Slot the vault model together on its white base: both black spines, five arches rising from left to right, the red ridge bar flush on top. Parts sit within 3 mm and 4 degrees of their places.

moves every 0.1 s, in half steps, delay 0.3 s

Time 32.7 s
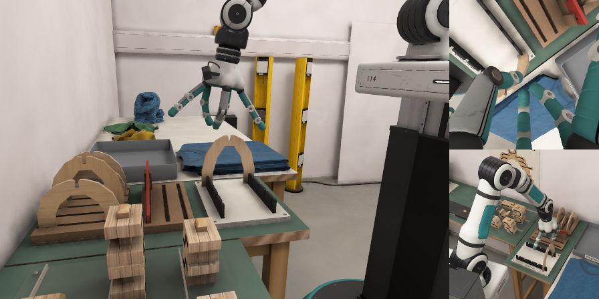C515 R493531432483598501477495597017t500483646i612463629m510513646r490513646l388463630e573392435

R407496450496500499500
R405498451
R405500451498498500500
R405504451498498500500
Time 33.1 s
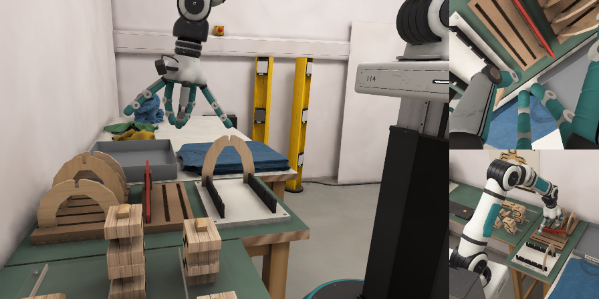C515 R471529421485599500477497597020t500482647i612463629m510514646r489514646l388463630e562401431

R411508454498500500500
R416512457496500501500
R427516463
R436520468498500500500
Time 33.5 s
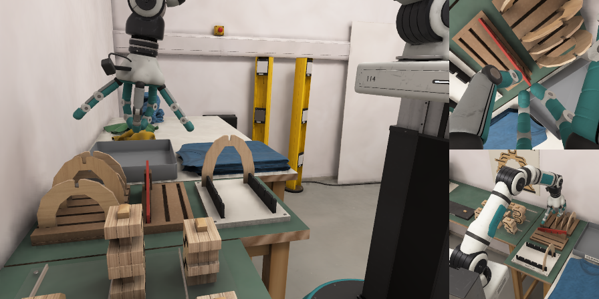C515 R450530410486599498476498597020t500482647i612463629m510514646r489514646l388463630e549417426

R451524476
R471532484
R487526494
R498512500
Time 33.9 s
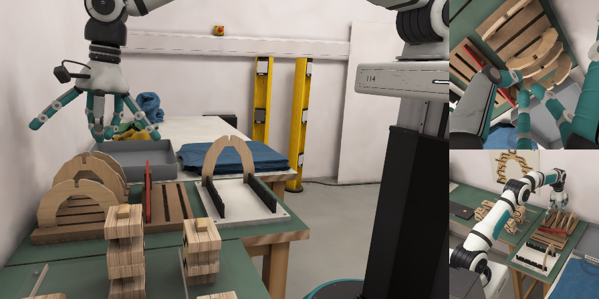C515 R434534402488599497476500597020t500482647i612463629m510514646r489514646l388463630e539438422

hold
hold
hold
R502508502
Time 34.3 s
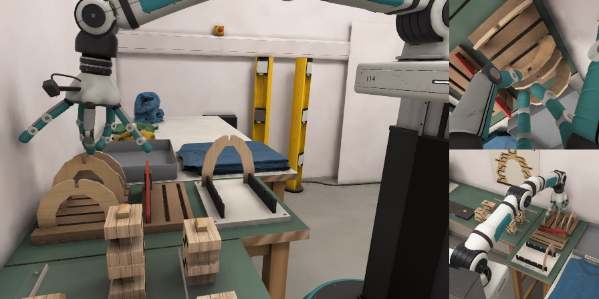C515 R432539400487599497476500597020t500482647i612463629m510514646r489514646l388463630e536449421

R502518502500498502500
R502524502
R502526500t500502500m499499500r501499500
R504524501t500505500m497496500r503496500
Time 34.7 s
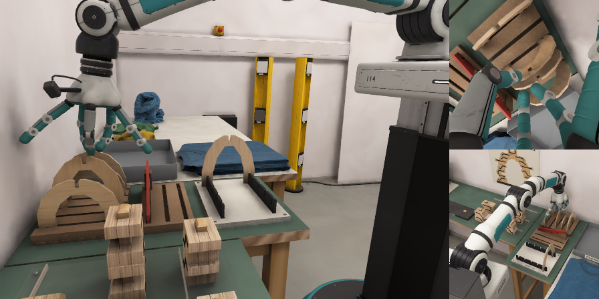C515 R432540400487599497476500597020t500482647i612463629m510514646r489514646l388463630e536449421

R502516502
R502506502t500505500m497496500r503496500
Rt500505500m497496500r503496500
Rt500505500m497496500r503496500
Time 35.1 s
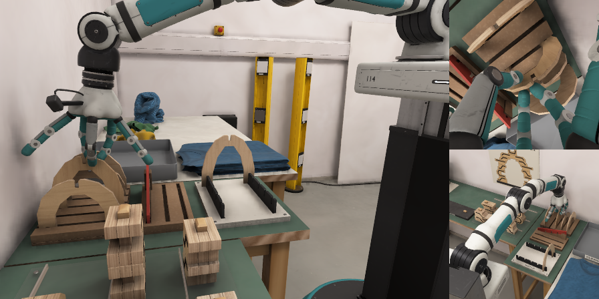C515 R432546400486599497475500597015t500485647i612463629m509513647r491513647l388463630e536452421

Rt500505500m497495500r503495500
R502496502t500500499m499499499r503496500
R502482502t500513492i498501502m492490492r508490492l501500501
R502464502t500525481i496501504m486481483r514482483l504501503
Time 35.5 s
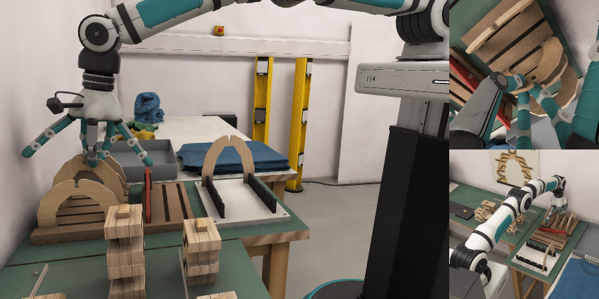C515 R432546400486599497475500597007t500489647i612463629m507509647r493510647l388463630e536452421

R509442505t500533473i494502505m481475476r518476475l507502506
R522430509i494502505
R541432516i494502505r517477478l506502505
R558442523i494502505l506502505
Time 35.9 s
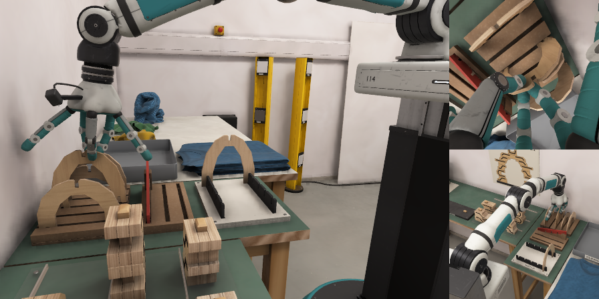C515 R432541400486599497475500597002t500491646i611464631m506507646r494507647l390464632e536450421

R574452530t500530475i494502504l506502505
R587460534i494502504l506502504
R593470535i494502504l503501502
R595478537500500500500i493502504m482476476
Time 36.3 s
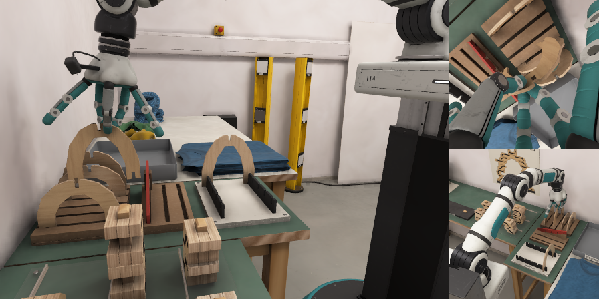C515 R442528404485599497475500597002t500492646i603466637m505507646r494507646l397466637e542430423

R596484539i493502504l502501501
R598488539
R597494537502500500500i495502503l503501502
R597498537m482475476l503501502
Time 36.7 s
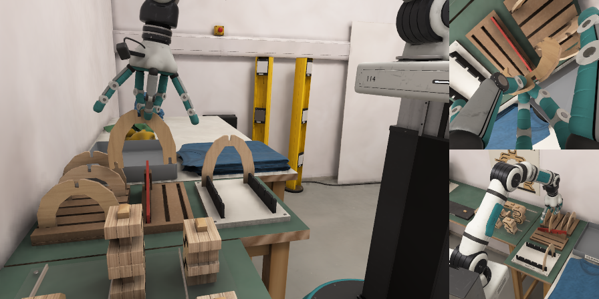C515 R462522412485599496475500597002t500492646i596469642m505507646r494507646l401468640e555408427

R596502539
R596504539
R595510537
R595516537r516478479
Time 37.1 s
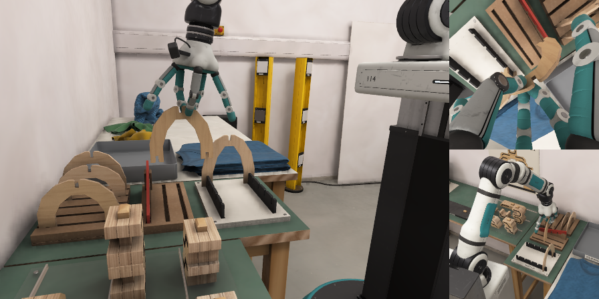C515 R483522420484599497475499597002t500492646i590471645m505507646r494507646l404469643e569395430

R584524533500502500500
R569530527
R546534519
R522534511
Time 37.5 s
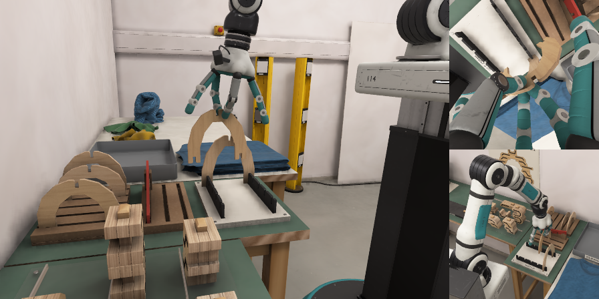C515 R504525428484599497475499597002t500492646i590471645m505507646r494507646l406469643e581388434

R507524505
hold
Rm482475475r516478480
hold
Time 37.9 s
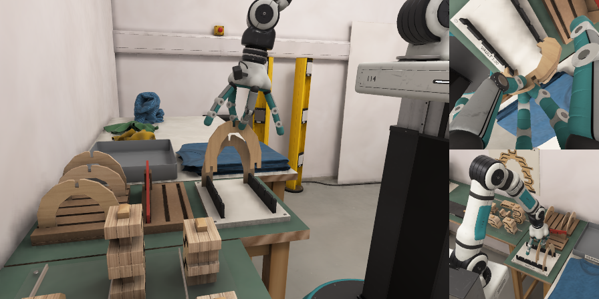C515 R512532431484599497476499597002t500492646i590471645m505507646r494507646l406469643e581387435

hold
R502506500500498502500
R502516498499498504500
R502522498499498504500
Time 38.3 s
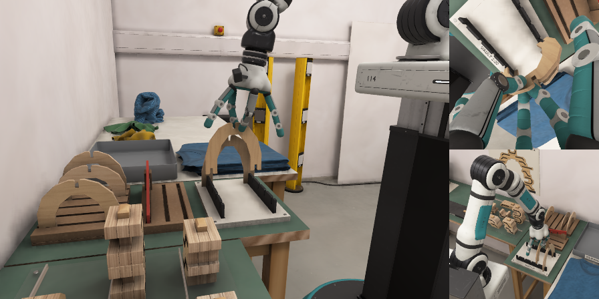C515 R512533431484599497476499597002t500492646i590471645m505507646r494507646l406469643e580388435

R502526502m482474474
R502524502
R502520502
R502516502r515479481
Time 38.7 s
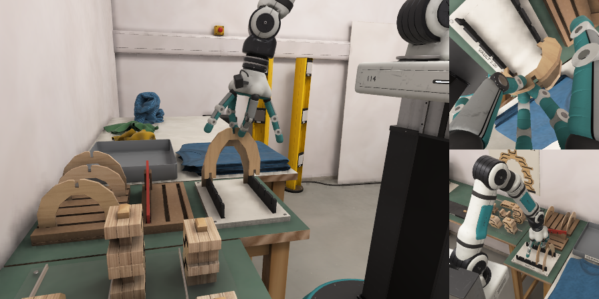C515 R511537431482598497475499597002t500492646i590471645m505507646r494507646l406469643e578389435

R502514502
R502516502
R500516500
R500514500
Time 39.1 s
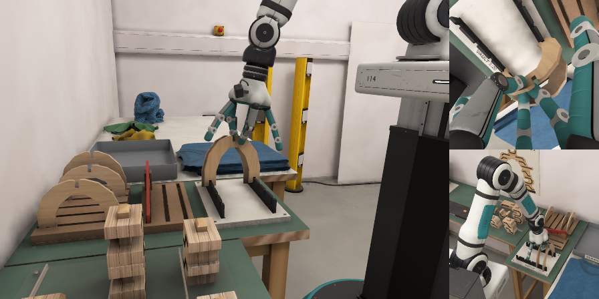C515 R512541431482598497475499597002t500492646i590471645m505507646r494507646l406469643e574391435

R502510502
R502504502m481474473
R502500502
hold
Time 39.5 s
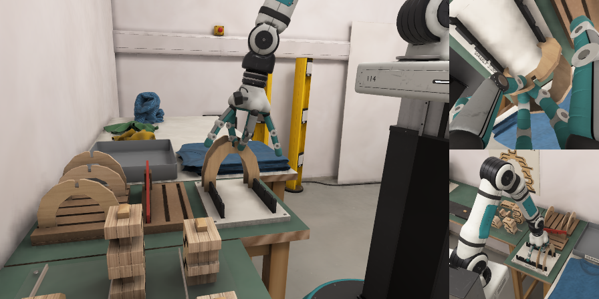C515 R511545431482598497475499597002t500492646i590471645m505507646r494507646l406469643e571393435

hold
Rt500528478m483475476r513481484
Rt500513492m492488491r506491494
Rt500499500m499500500r501500500
Rm500501500r500501500
hold
Rt500500499m500500499r500500499
Rt500499499m501501499r499501499
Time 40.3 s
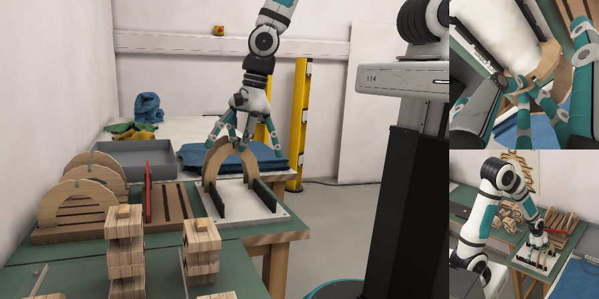C515 R512545431482598497475499597003t500491646i590471645m506508646r494508647l406469643e571394435

Rt500496499m502502499r498503499
Rt500496499
Rt500497500i502500499m501502500l499500499
Ri512496493l491497494
Rt500499501i513496492l489497493
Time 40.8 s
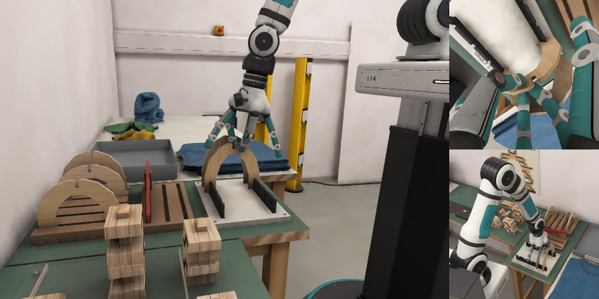C515 R511545431482598497475499597009t500488646i590471645m507510646r492510646l406469643e571394435

Ri513496492m501501501l488496492
Ri512496491l492497493
Ri511496491r500501500
Rl496499496
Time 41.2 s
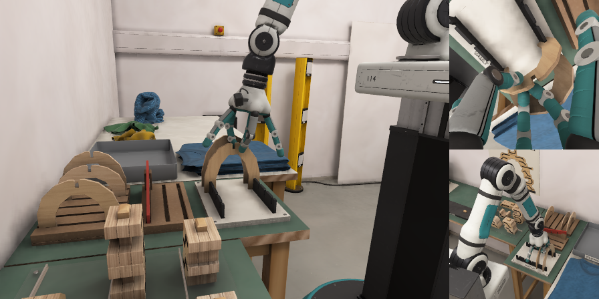C515 R512545431482598497475499597014t500485646i595469642m508512646r491512646l402468641e571394435

R502486502l496499496
R500468500
R486458498
R467456497i501500499
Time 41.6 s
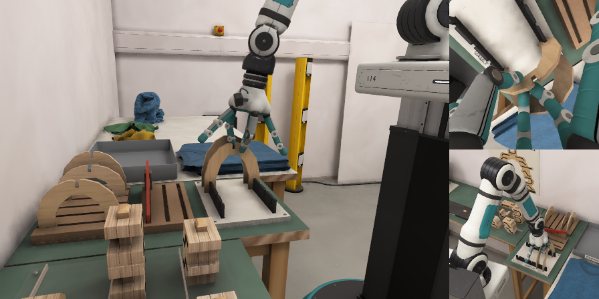C515 R512545431482598497475499597015t500484646i611464631m509512647r491512646l395466636e571394435

R440462494
R415468490t500499500m501501500
R401476488500502498500t500498500m502502500r499502500
R397482489
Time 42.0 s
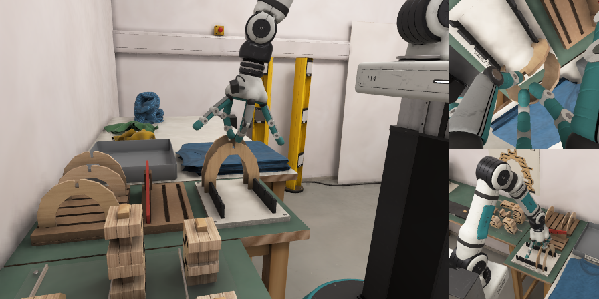C515 R508537430482598497475498597015t500484646i612464630m509512647r491513646l395466636e575391435

R395488489500500498500
R394490487
R396494487500500500500
R396496487500500500500
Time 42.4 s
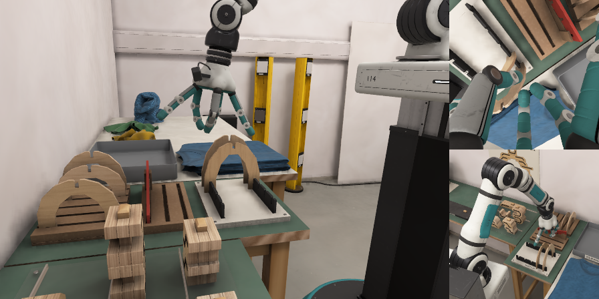C515 R487532428483598497476499597018t500483646i613464629m510514647r490514646l395466636e568396434

R395500489
R395504489498502500500
R403506488
R411508488500500500500
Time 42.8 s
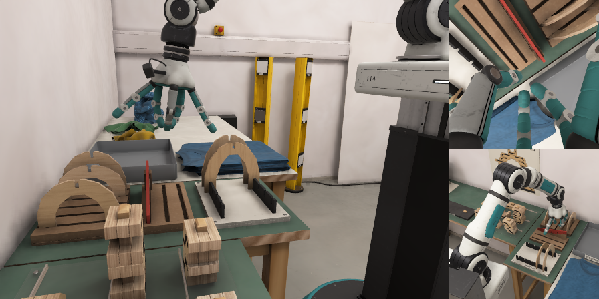C515 R464531425485599497475499597020t500482646i613464629m511514647r490515646l395466636e555408432

R419512491500500500500
R432516493
R442518493
R454522493
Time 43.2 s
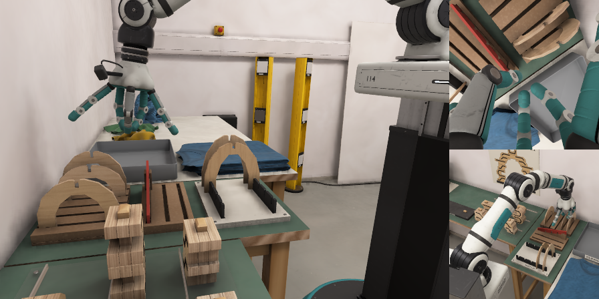C515 R444532422486599497476500597020t500482646i613464629m511514647r490515646l395466636e543427431

R473530496
R489526498
R498512500
hold
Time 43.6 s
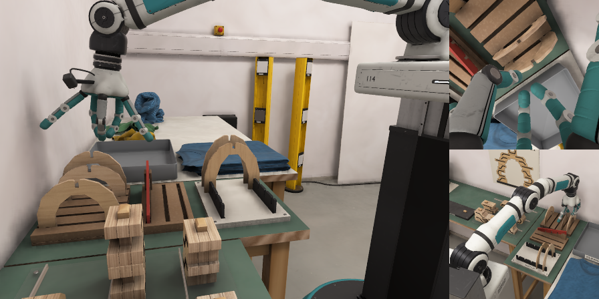C515 R429538420487599497476500597020t500482646i613464629m511514647r490515646l395466636e535448430

R502496502500500500500
hold
hold
R504510499
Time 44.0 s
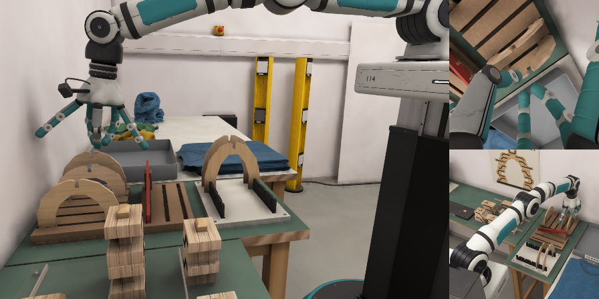C515 R427541420486599497476500597020t500482646i613464629m511514647r490515646l395466636e534454430

R506520497
R506526497
R504526499t500501500m498499500r501499500l492498493
R502522500t500505500m497496500r502496500
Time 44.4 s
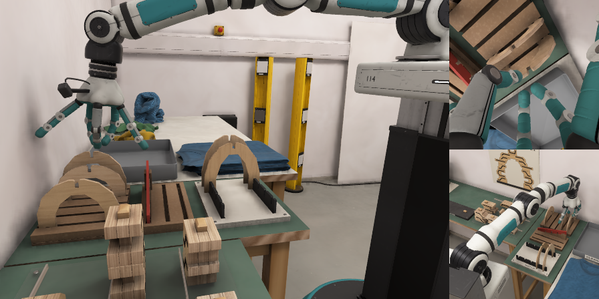C515 R427542420486599497476500597020t500482646i613464629m511514647r490515646l395466636e534455430

R502516502m497496500l493498494
R502508502t500505500m497495500r503496500
Rt500505500m496495499r503496500
Rt500504500m496495499r503496500
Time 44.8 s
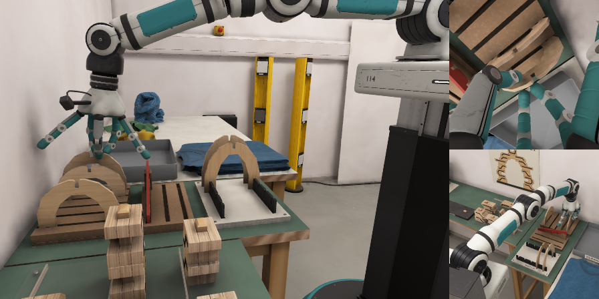C515 R427548420487599497476500597017t500484646i613464629m510513647r490514646l391465633e534459430

Rt500505500m496495500r503496500
Rt500499500m499499500r504495500
Rt500507496i499500501m496494496r504495496
R504500499t500519486i495501504m489485486r511486487l503500502
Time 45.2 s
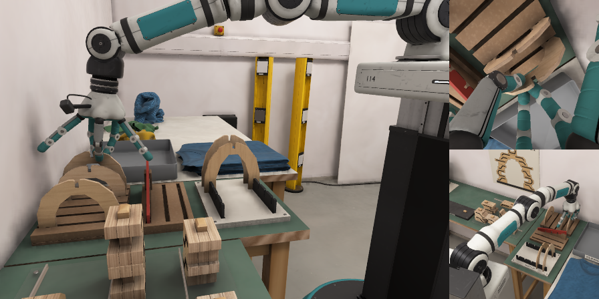C515 R427549420486599497476500597007t500489647i613464629m507509647r493510647l387464630e534460430

Rt500530476i494502505m482477478r517478478l506501505
Rt500532474i494502505m481476476r518477477l506502506
R504496501t500530475i494502505l506502505
Ri494502505l506502505
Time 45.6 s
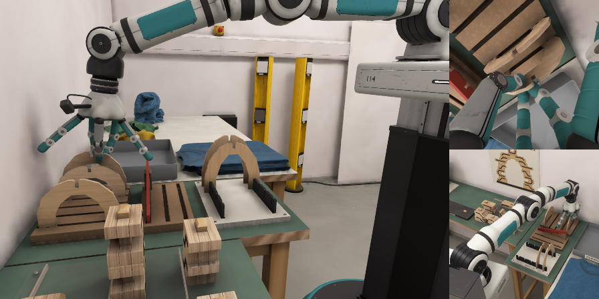C515 R427550420487599497476500597003t500490647i612464630m506507647r494507647l388464630e534460430

Ri494502504l507502505
R502486500i494502504
R504470499i494502504m482475476
R506450501500498500500i493502504
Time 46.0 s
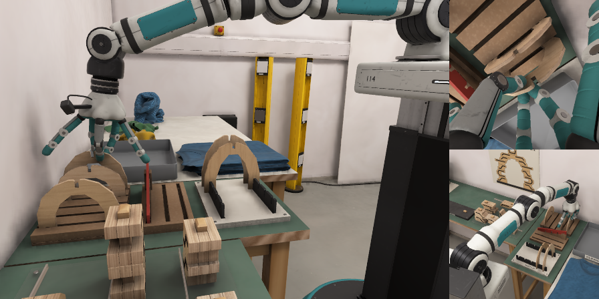C515 R427550420487599497476500597002t500492645i604466636m505507646r494507646l397466637e534460430

R512430502i493502504l497499498
R524420500i493502504r517477479
R545420501i494502503
R561428500
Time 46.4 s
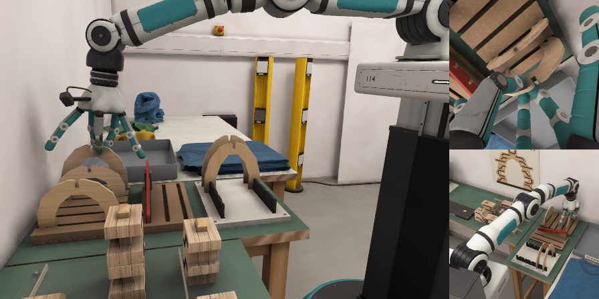C515 R427544420487599497476500597002t500492645i597468641m505507646r494507646l404469642e534455430

R575434502
R587444502500500500500
R596452503
R600460502
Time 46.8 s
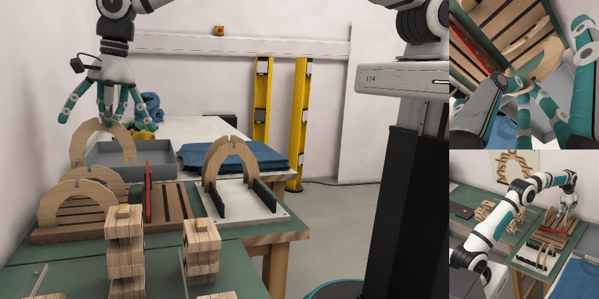C515 R436528420486599496475500597002t500492645i590471645m505507646r494507646l402468642e541431430

R600468502
R602476502502502500500t500529476m482475475r517478479
R604484503
R606490503
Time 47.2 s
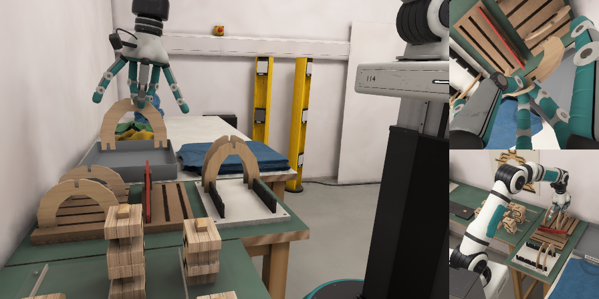C515 R456517420485599496475500597002t500492645i589471645m505507646r494507646l402468641e555408431

R606498503
R604506503
R602514504500500500500
R600524502
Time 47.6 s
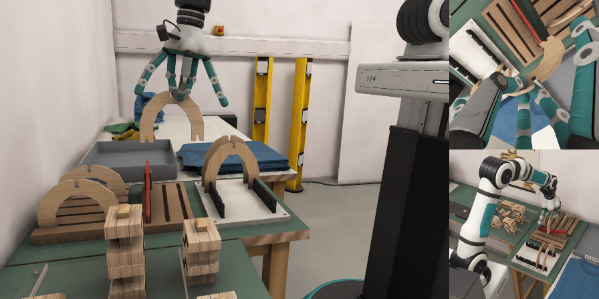C515 R478513420484599497476499597002t500492645i589471645m505507646r494507646l402468641e571393431

R594540503m481474474r516478480
R582554503
R559562502
R537564502
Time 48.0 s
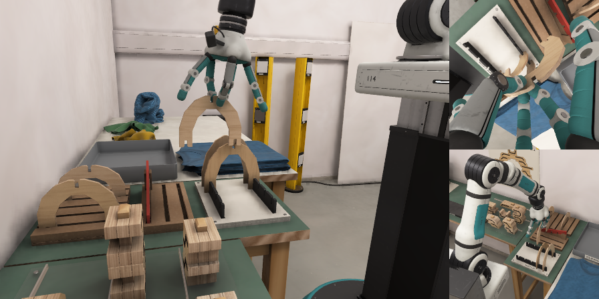C515 R501517420484599497476499597002t500492645i589471645m505507646r494507646l402468641e585386432

R516554501
R506536501
R502516502
hold
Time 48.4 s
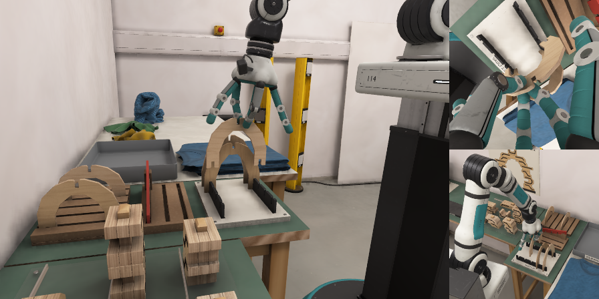C515 R514530421484599498476499597002t500492645i589471645m505507646r494507646l402468641e584386431

R502498502
hold
hold
hold
